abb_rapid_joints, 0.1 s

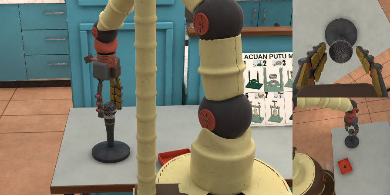R joints -36 11 33 93 0 44 160, 474 322 182, 0 0 -100, -83 55 0, 72. Torso joints 247. Camera -925 199 855, 91 -1 -41, -1 -100 0
MoveAbsJ [-36.0,10.7,32.8,92.6,-0.1,43.6,159.6], vmax, fine, tool0;
g_MoveTo 71.6;
Set_torso [247.0];

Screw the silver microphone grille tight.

MoveAbsJ [-36.1,10.4,32.5,92.6,-0.1,44.2,159.7], vmax, fine, tool0;
g_MoveTo 94.6;
